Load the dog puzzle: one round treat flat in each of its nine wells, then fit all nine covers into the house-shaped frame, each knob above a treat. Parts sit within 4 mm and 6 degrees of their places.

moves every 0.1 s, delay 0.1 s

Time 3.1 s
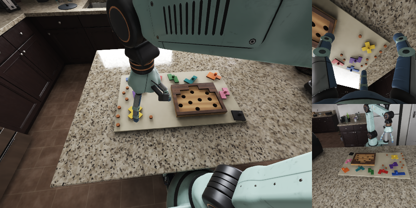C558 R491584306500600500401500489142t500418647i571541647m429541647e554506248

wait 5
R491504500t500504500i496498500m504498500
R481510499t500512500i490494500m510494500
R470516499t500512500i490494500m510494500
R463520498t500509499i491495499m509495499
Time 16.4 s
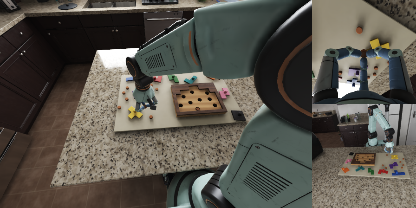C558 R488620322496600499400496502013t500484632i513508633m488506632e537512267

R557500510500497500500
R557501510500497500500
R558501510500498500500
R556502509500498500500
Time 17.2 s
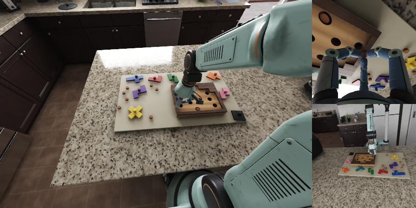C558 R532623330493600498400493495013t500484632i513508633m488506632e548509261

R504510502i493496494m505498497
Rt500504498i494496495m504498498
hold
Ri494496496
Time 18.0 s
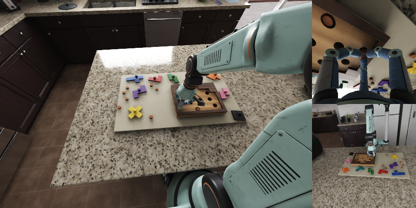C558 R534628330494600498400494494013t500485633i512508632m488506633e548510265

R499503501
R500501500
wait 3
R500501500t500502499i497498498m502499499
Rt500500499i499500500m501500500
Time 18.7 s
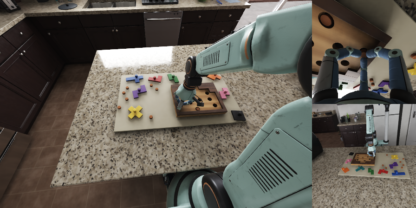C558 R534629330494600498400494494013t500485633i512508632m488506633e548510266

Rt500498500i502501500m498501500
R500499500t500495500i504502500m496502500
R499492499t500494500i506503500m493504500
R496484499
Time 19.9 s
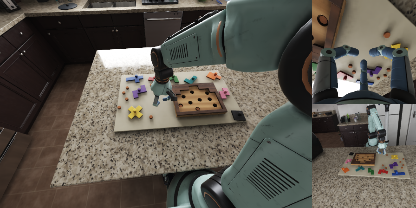C558 R501618330497600498400497492028t500478632i519511632m481511633e541511267

R437502499501499500500
R438501499500499500500
R438502500500499500500
R440505500
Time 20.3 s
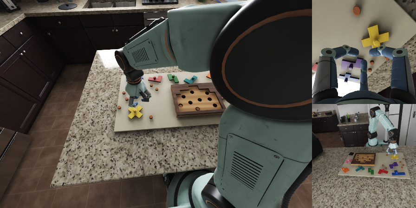C558 R473619330499600499400499492028t500478632i519511632m481511633e528517274

R446512499501500500500
R456517499
R471520500500499500500
R486519501
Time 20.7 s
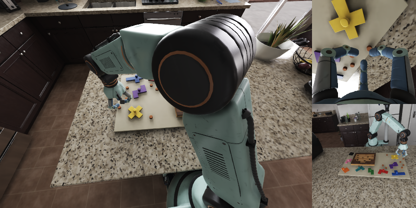C558 R450623329500600500400500491028t500478632i519511632m481511633e513526280

R495512501
hold
hold
R501500500
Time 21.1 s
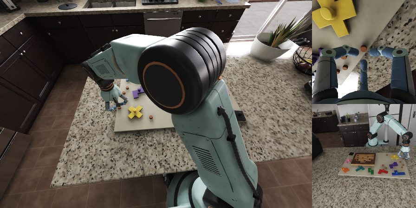C558 R446628329500600500400500490028t500478632i519511632m481511633e509530282

hold
hold
R500507500
R500514500
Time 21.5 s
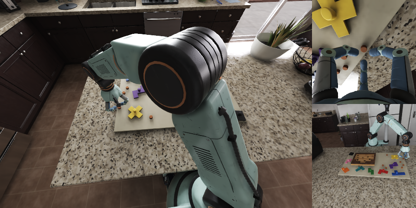C558 R446628329500600500400500490028t500478632i519511632m481511633e509529282

R500515500
R500512500
R500507500
hold
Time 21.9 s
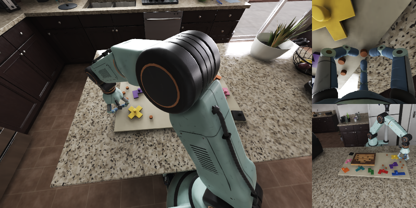C558 R446634329500600500400500490028t500478632i519511632m481511633e508531283

hold
R500500500t500506500i496498500m505498500
R500501500
Ri496498500m505497499
Rt500504500i496497500m505497499
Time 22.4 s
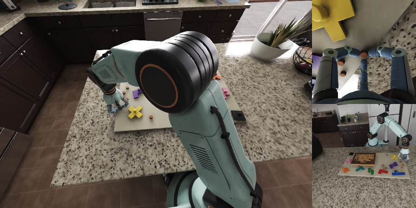C558 R446635329500600500400500490021t500482633i517510632m484509633e507531283

Ri496497500m505497500
Rt500504500i496497500
Rt500500499i498499498m502499498
R500500500t500502497i496498496m504498496
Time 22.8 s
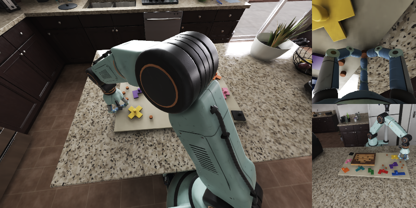C558 R446635329500600500400500490014t500485633i514508634m487507634e507531283

R500494500
R501485501
R507475501m504498497
R516470500t500503498i495497497
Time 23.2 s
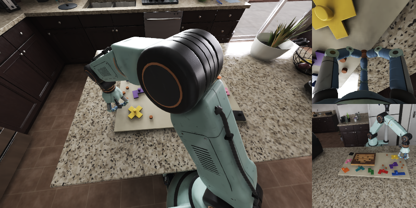C558 R447630329500600500400500490013t500485632i513508632m488507632e509530283

R532473501m505497497
R546481502t500504498i494497496m506497496
R554488503
R558495503
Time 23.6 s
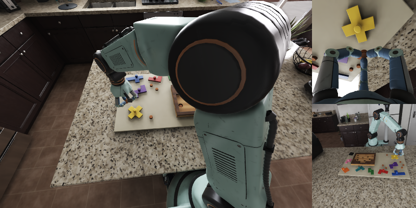C558 R462620330499600500400499490013t500485632i513508632m488507632e520522278

R559499504500499499500m506496496
R559501503
R559501502
R559500502
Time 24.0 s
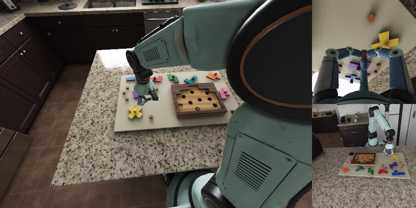C558 R489620331499600500401499489013t500485632i513508632m488507632e534514272

R559499503
R558499503
R557499502
R556499502
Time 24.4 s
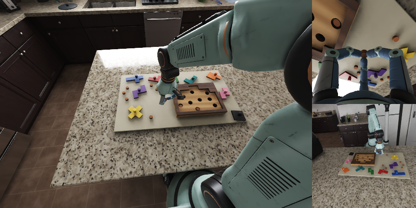C558 R515619332499600500401499489013t500485632i513508632m488507632e543510266

R556500503500499499500
R556502504
R549506504
R540510503
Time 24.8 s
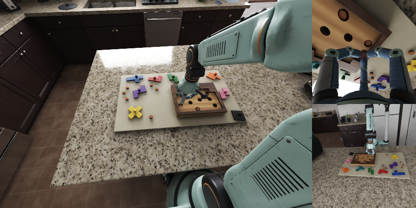C558 R539619334499600500401499489013t500485632i513508632m488507632e548509262

R526514503
R513516503
R505511502
hold
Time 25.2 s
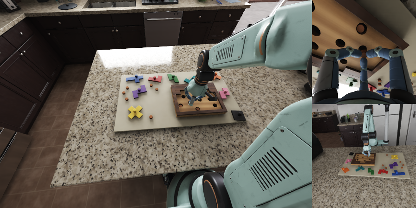C558 R549625335499600500401499489013t500485632i513508632m488507632e550510265

hold
hold
R500505500t500504497i495496497
R501510501
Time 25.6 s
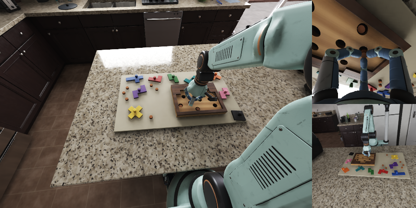C558 R549626335500600500401500489013t500485632i513508632m488507632e550510266

R500511502
R500510501
R500506500
hold
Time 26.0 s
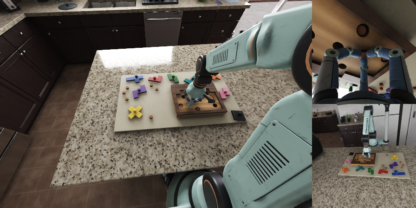C558 R549630335500600500401500489013t500485632i513507632m488506632e550511269

hold
R500501501t500503498i496498498m504497497
R499501501t500501499i499499499m501499499
Rt500499500i501501500m499501500
Rt500497500i503502500m497502500
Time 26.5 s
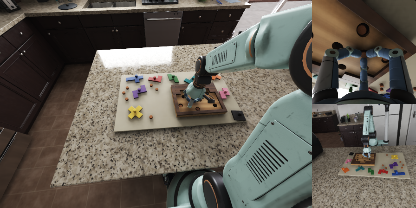C558 R549631335500600500401500489014t500485632i513507632m488506632e550512269

Rt500494500i505503500m495503500
R500499500m494504500
R499492500
R496484499i502501501m497502501
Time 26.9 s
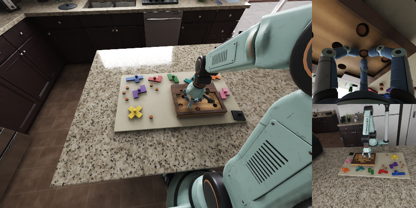C558 R549630335500600500401500489025t500479632i518510632m483510632e550511269

R485478495
R472477490500501500500
R458483484
R448491479
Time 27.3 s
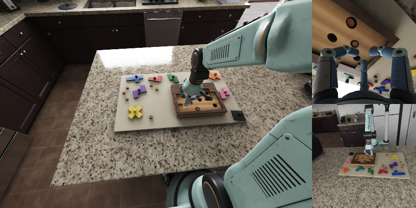C558 R540621332500600501401500490027t500478632i519510633m481511633e549509262

R443497478500501500500
R441500478
R440501478499501501500
R441503478
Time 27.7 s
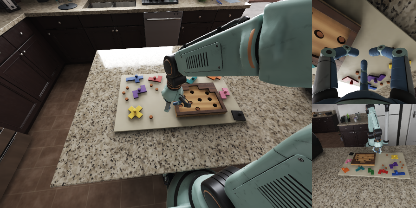C558 R515620323501600501400501491028t500478632i519510633m481511633e547508258

R448509481499501502500
R459514485
R474518490500501501500
R487519495
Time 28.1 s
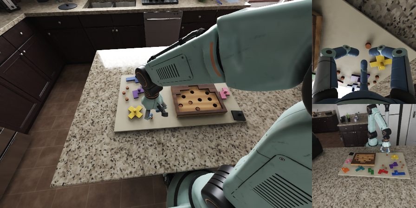C558 R494624315501600500400501492028t500478632i519510633m481511633e541509262

R495513498
hold
hold
hold
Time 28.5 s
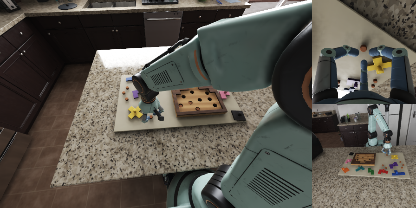C558 R492628314500600500400500493028t500478632i519510633m481511633e538511265

R501507500
R501514500
R500516500
R500513500
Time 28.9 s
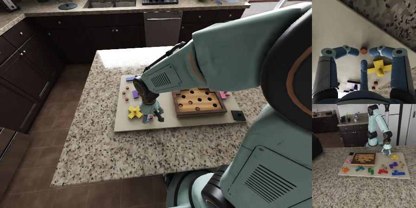C558 R492632314500600500400500493028t500478632i519510633m481511633e537511266

R500507500
hold
hold
R500501500t500505501i495498500m504497500
hold
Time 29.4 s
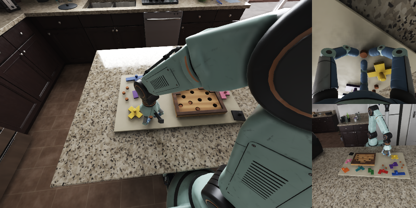C558 R492635314500600500400500493028t500478632i519510633m481511633e536512268

Rt500505500i495498500m505497500
Rt500504500i495497500m505498500
Rt500504500i496497500m505498500
Rt500499500i499499500m501500500
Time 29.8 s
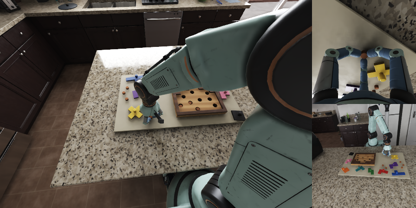C558 R492635314500600500400500493016t500484633i514508633m486508633e536512268

Rt500501498i497498497m503498497
R499500500t500502497i495497496m505497496
R500494500
R502486501500501500500t500503499
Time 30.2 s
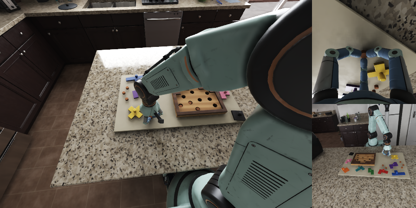C558 R492635314500600500400500493014t500485632i513507632m487507632e536512268

R509477502499502500500t500504498i495497497m505497497
R518471503499504500500i494497497m506497497
R533474505499506499500t500505497i493496496m506496496
R547481508499506499500
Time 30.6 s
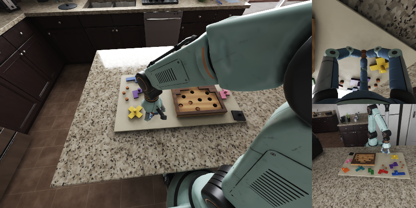C558 R496625315500600500400500496013t500485632i512507632m488507632e541510262

R555489510499506499500
R558495510500507498500
R557498510500507498500
R558499511499507498500
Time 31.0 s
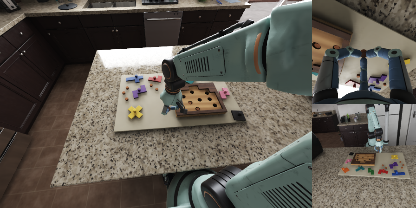C558 R519620319501600499400501506013t500485632i512507633m487507632e548507255

R559501513499507497500
R559502514499507497500
R559501512500507498500
R558500510500507498500
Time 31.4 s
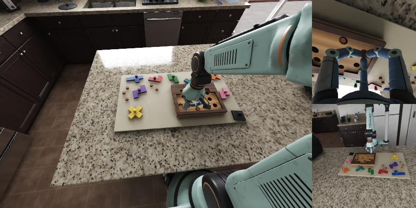C558 R545620324502600497401502517013t500485632i512507633m487507632e550507255

R558501509500507497500
R558503510500507497500
R551507509499506497500
R542512507499505498500
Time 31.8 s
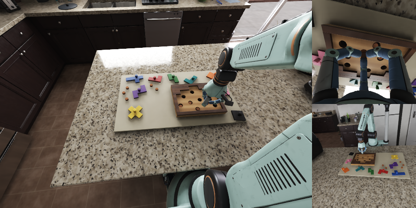C558 R570620328503600497404504527013t500485632i512507633m487507632e552508260

R526516505500504498500
R514518503
R505512501
R501504500500501499500
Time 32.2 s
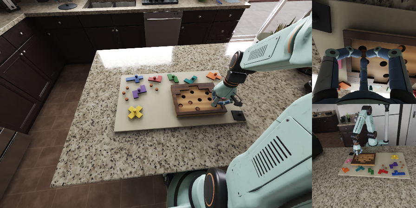C558 R582626330504600495406506532013t500485632i512507633m487507632e556511268

hold
hold
R501503500
R501505500
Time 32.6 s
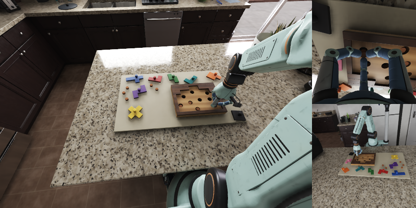C558 R583627330505600495406506533013t500485632i512507633m487507632e556511269

R501506500
R500506500
hold
R500501500
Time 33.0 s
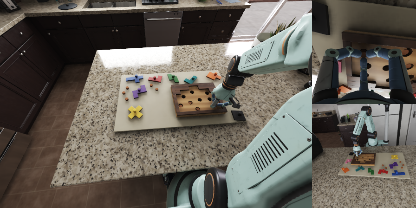C558 R583630330505600495406506533013t500485632i512507633m487507632e556512270

hold
hold
Rt500504498i495497496m505497497
Rt500501499i498499499m502499499
Rt500499500i501501500m499501500
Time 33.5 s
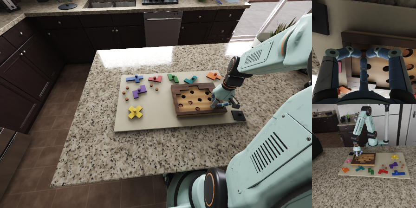C558 R583630330505600495406506533013t500485632i512507633m487507632e556512270

R500499500t500496500i503502500m497502500
R500493501t500494500i505503500m495503500
R497485502t500495500i506504500m494503500
R488480505m496503500
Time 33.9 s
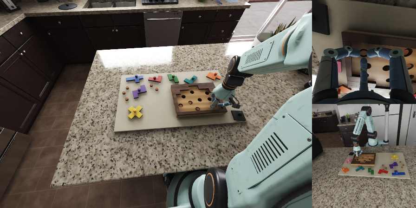C558 R583629330505600495406506533019t500481632i515508633m485508632e556512270

R477478509501500501500
R464483515
R453490520500501501500
R450496523500501501500
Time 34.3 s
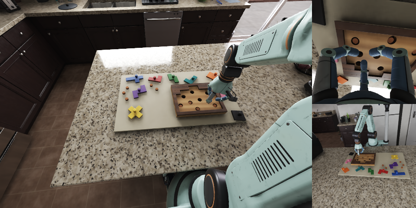C558 R573620335505600497406506533028t500478632i519511633m481511633e553510266

R450499523501501502500
R449501522
R448501522
R449501522501500502500
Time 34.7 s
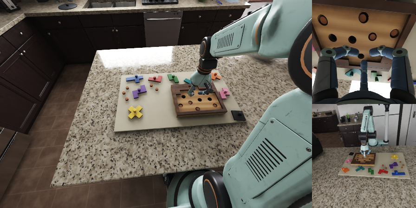C558 R551619345504600497406505535028t500478632i519511633m481511633e550512271

R449502521502501502500
R449502522
R449501522501501502500
R448503523
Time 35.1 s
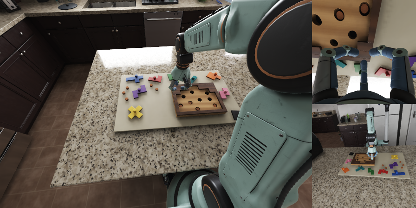C558 R528619354503600498407503536028t500478632i519511633m481511633e543517280

R449506523501500502500
R457513519
R468518513501501502500
R481519508
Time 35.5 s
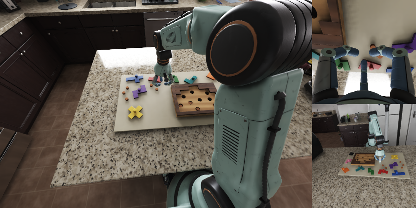C558 R507622363501600499407502536028t500478632i519511633m481511633e535524290

R491517505
R497511502
hold
R500501499501500500500
